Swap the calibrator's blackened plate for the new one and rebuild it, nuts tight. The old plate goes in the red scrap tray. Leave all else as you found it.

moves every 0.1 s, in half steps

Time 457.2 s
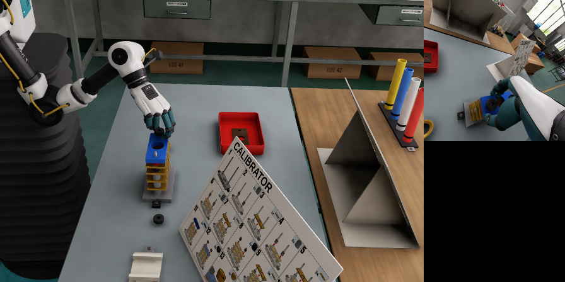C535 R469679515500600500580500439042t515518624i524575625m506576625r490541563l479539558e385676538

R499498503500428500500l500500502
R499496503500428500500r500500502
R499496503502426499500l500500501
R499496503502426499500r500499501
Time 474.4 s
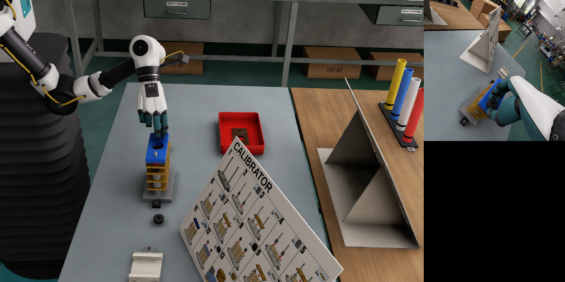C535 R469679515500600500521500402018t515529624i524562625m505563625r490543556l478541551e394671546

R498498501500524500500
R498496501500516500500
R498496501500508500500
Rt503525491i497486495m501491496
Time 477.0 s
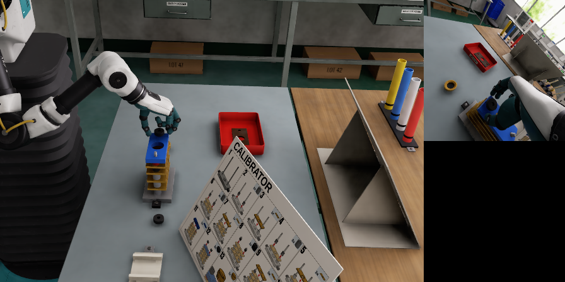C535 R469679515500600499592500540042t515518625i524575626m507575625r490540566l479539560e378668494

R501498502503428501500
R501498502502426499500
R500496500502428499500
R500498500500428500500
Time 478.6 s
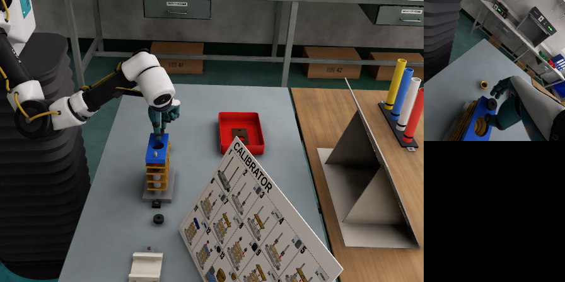C535 R469679515500600500503500600040t515519625i524574626m507574625r490540566l479539560e398657493

Rt500506500i500494500m500495500
Rt500505500i500494500m500495500
Rt500505500i500494500m500495500
Rt500505500i500494500m500495500
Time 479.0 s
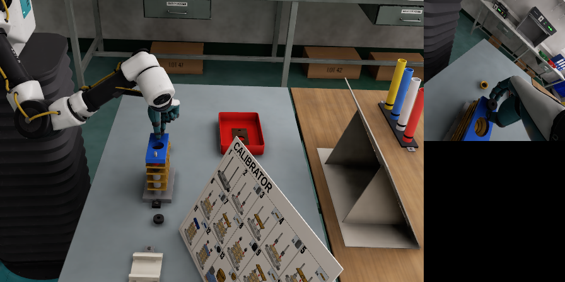C535 R469679515500600500503500600025t515526625i524566626m507567625r490540566l479539560e397657493

Rt500505500i500494500m500495500
Rt500501500i500498500m500499500
Rt501511497i499494498m499495498r500500499l500500499
Rt502522493i498489496m499491496r500500497l500500497
Rt503530488i497485494m499487494
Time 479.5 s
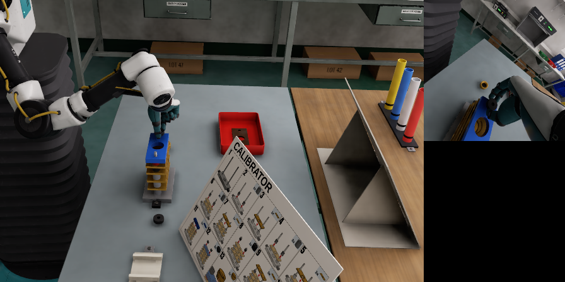C535 R469679515500600500503500600021t515528625i524564626m506565625r490540565l479539559e397657493

Rt504528489r500500497l501500497
Rt504528489i497484494m500486494r500500497l501501498
R499496503500504500500l501501498
R499496503500510500500r500500497l500500498
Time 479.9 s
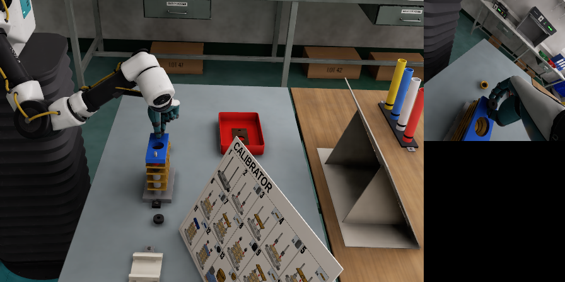C535 R469679515500600500503500600019t514530624i524564625m506564625r491540561l480540556e397657493

R499496503500520500500
R499496503500528500500i498484495r499500497l500500498
R499496503500536500500
R499496503499540498500
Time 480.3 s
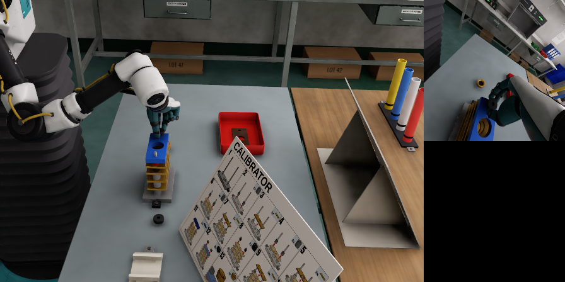C535 R469679515499600501521500598019t515530624i525563626m507564625r490540558l479540553e393658490

R498496501499542498500r500501498l500501499
R499496503500542500500t503524491i497487495m499488495l500501499
R499498503500542500500t503520493i497489496m499490496l500501499
R499498503500542500500r500502499l500501499
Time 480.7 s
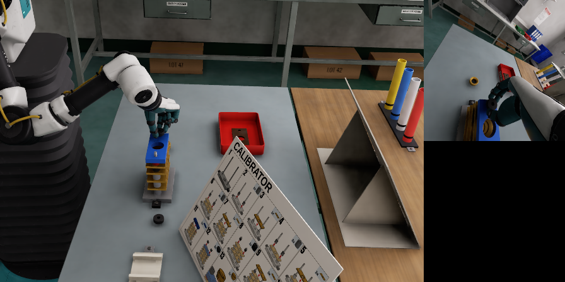C535 R469679515499600501547500588019t515529624i525563625m506564625r490541557l478541552e386659486

R498496501499542498500
R498496501500542500500m500491497
R498496501500542500500
R499496503500542500500
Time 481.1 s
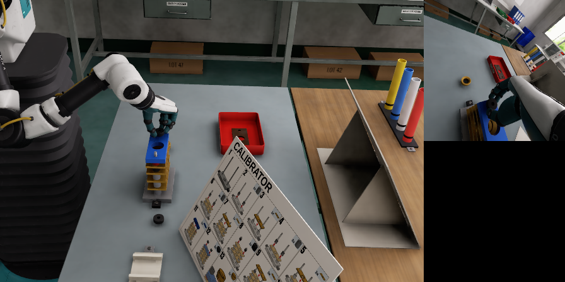C535 R469679515500600501570500571019t515529624i525563625m506564625r490543556l478542551e381661485

R499496503498542501500
R499496503498542501500
R499496503498542501500
R499496503499542498500
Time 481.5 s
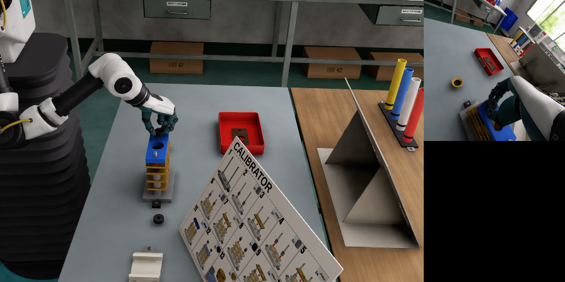C535 R469679515500600501587500549019t515529624i525563625m507564625r490543556l478542551e378665490

R498498501499542498500
R498498501500542500500
R501496502498540501500t503522493i497487496m499490496
R501496502498542501500
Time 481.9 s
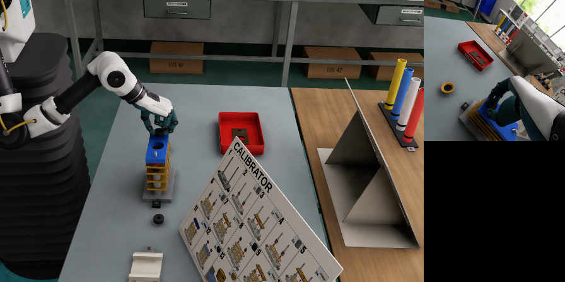C535 R469679515500600501598500522019t515529624i524563625m506564625r490543556l478542551e377671500

R500496500498542501500t502522493
R498496501500542500500t502525491i498486495m500489495
R498498501498540501500
R498498501498540501500
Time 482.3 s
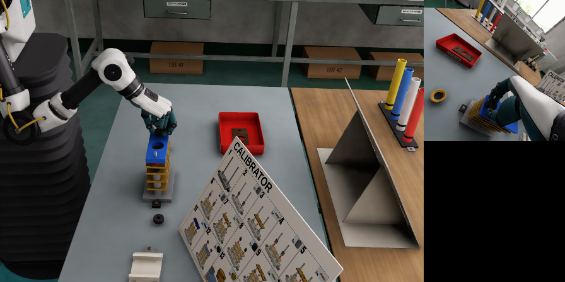C535 R469679515500600501600500494019t515529624i525563625m506563625r490543556l478542551e378675513

R498496501498542501500
R498496501500542500500
R498496501498542501500
R498496501498542501500
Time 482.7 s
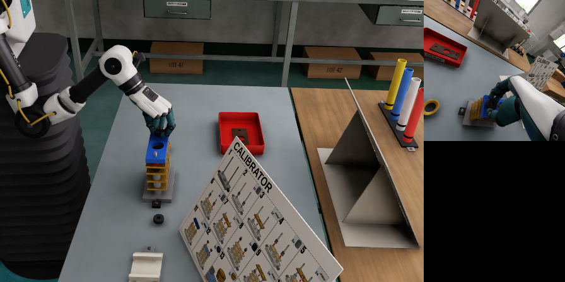C535 R469679515500600501594500466019t515529624i525563625m506563625r490543556l478542551e381677526

R499496503498542501500
R499498503500542500500
R498498501499542498500
R498496501497540499500t502522493i497488497m500491497
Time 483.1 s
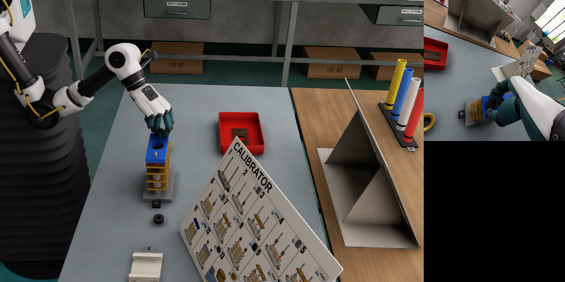C535 R469679515500600501581500441019t515529624i525563625m506563625r490543556l478542551e384676536

R498498501498542501500i497489497
R498498501500542500500i497488496m499491496
R498498501500542500500
R498498501500542500500t503524492i497487496m499490496
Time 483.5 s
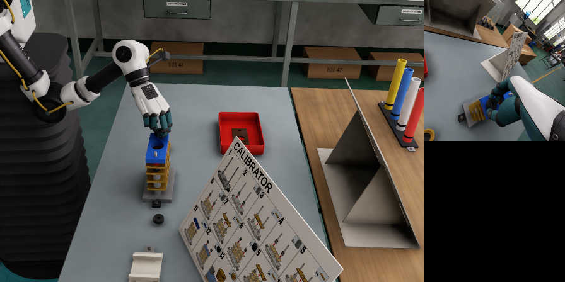C535 R469679515501600500561500421019t515529624i524563626m506563625r490543556l478542551e387675542

R498498501501542502500t503527490i497486495m500489495
R498496501500542500500t503530489i497485495m500488495
R498496501498542501500
R498498501498540501500
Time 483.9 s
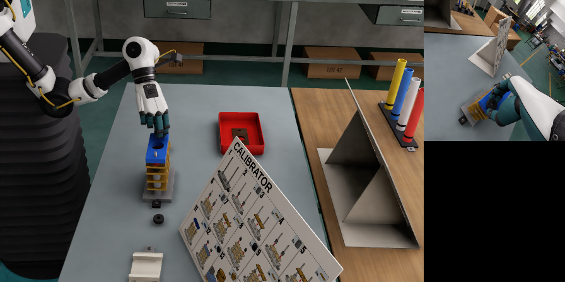C535 R469679515501600500536500407019t515529624i524563626m506563625r490543556l478542551e392672545

R498498501500538500500i498485494
R498496501500534500500
R498496501500524500500
R498496501500516500500
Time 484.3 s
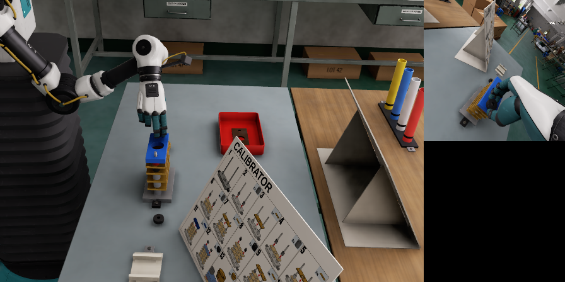C535 R469679515500600500515500401019t514529624i525562625m506563625r490543556l478542551e396670546

hold
hold
Rt505527490i497487495m500489495
Rt505529489i497486495m499488495
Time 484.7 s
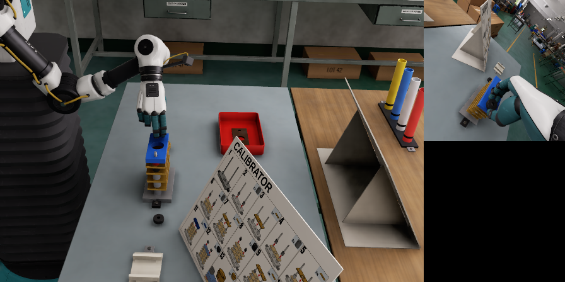C535 R469679515500600500511500401019t514529624i525562625m507563625r490543556l478542551e396670547

Rt505527491i497487496m499489496
R498496501500496500500t502514496i498494498m500495498
R498496501500488500500t499500500i500499500m501500500
R496496502500474500500t499498500i500502500m501502500
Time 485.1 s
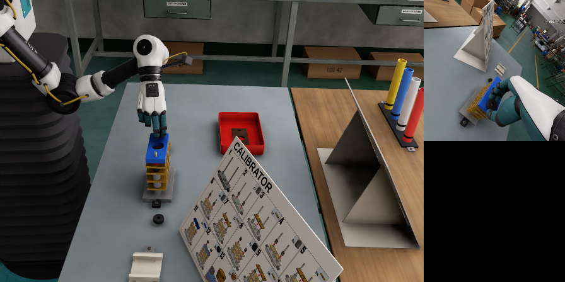C535 R469679515500600500516500401021t514527625i525563626m506564625r490543556l478542551e396670546

R496496502500460500500t499496500i501504500m500504500
R496498502500446500500t500491500i500511500m500511500r500499502l500499501
R499498503500434500500t501490500i500511500m500511500r500497503l501497503
R499496503499428498500t501494500i499508500m500507500r500498506l500499504
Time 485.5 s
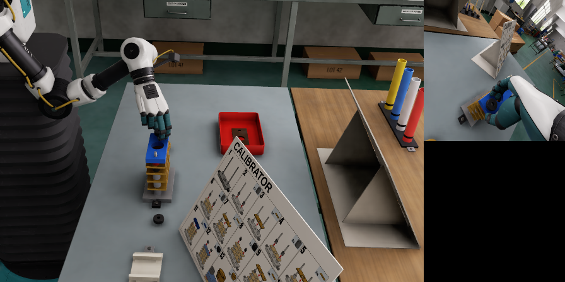C535 R469679515500600500552500414041t514518625i525574626m507574625r490540558l478540553e390673544

R498496501499426498500t501499500r500499504l500499503
R496496502500426500500r500500503l500500502
R498498501500426500500r500500502l500500503
R499496503500426500500r500500502
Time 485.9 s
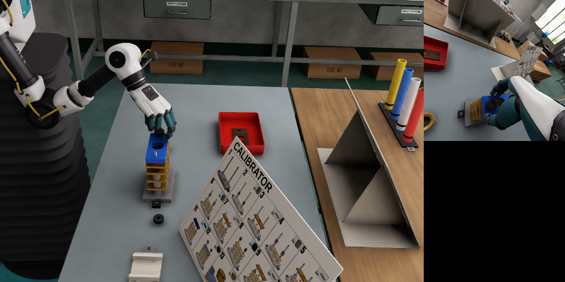C535 R469679515500600500586500450042t515518625i524575626m506575625r490540563l478540557e384676535

R498496501500428500500r500500502l500500503
R499496503502426499500r500500502
R498498501502426499500r500500503l501499502
R499498503502428499500r500500502
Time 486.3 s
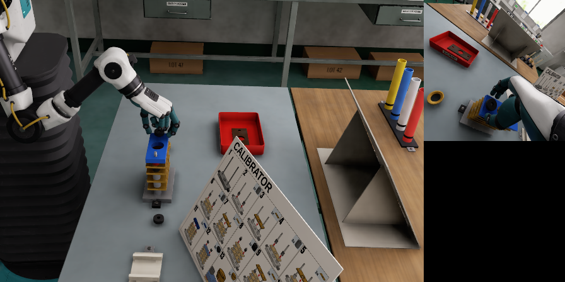C535 R469679515500600499600500497042t515518625i524575626m506575625r490540566l479539559e379676515

R499498503502428499500
R499496503502426499500
R498496501501428502500
R498498501501428502500
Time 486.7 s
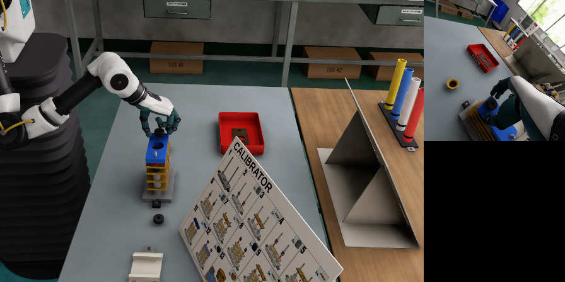C535 R469679515500600499589501545042t515518625i524575626m506575625r490540566l479539560e377668494

R500498500503428501500
R500498500503428501500
R500496500502428499500
R501496502500428500500
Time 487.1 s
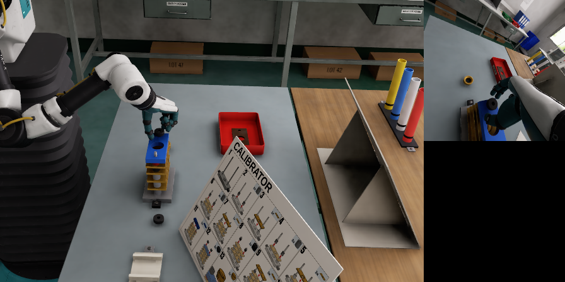C535 R469679515500600500562500578042t515518625i524575626m506575625r490540566l479539560e382660486

R499496503500426500500
R500496504501430502500
R499496503500438500500
R499496503500452500500
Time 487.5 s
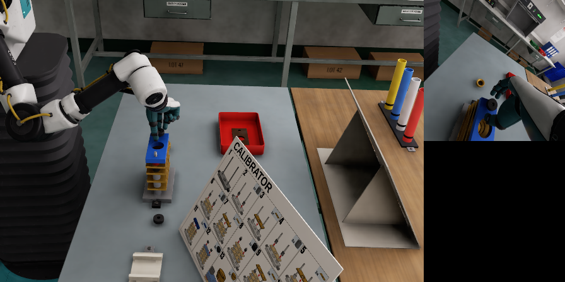C535 R469679515500600500516500599042t515518625i524575626m506575625r490540566l479539560e393658490

R498496501500464500500
R498498501500480500500
R498498501500492500500
hold
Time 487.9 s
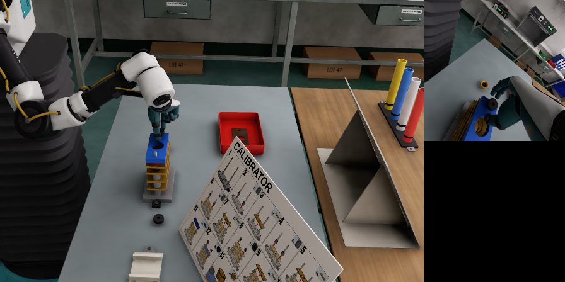C535 R469679515500600500503500600042t515518625i524575626m506575625r490540566l479539560e397657493

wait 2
Rt500506500i500494500m500495500
hold
R498496501t500506500i500494500m500495500
Rt500506500i500494500m500495500
